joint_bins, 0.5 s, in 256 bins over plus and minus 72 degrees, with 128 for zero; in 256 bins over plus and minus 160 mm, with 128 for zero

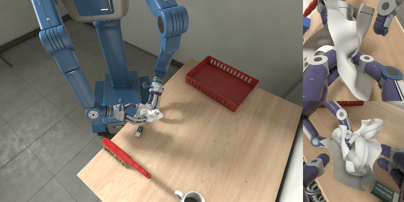R joints 77 -17 55 94 -62 -79, 510 151 62, -4 94 -35, 98 11 19, 73, tips 0 -46 146, 12 44 147, -12 44 147. L joints 86 14 109 148 -78 -157, 487 204 47, 78 -34 -53, -63 -38 -68, 0, tips 0 6 146, 12 -4 148, -12 -4 146. Torso joints 689. Camera 997 153 799, -60 6 -80, 13 99 -2

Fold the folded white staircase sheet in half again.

127 127 128 129 129 128 120 128 135 128 128 121 128 128 121 128 128 128 128 128 128 128 0 128 128 128 128 128 128 128 128 128 128
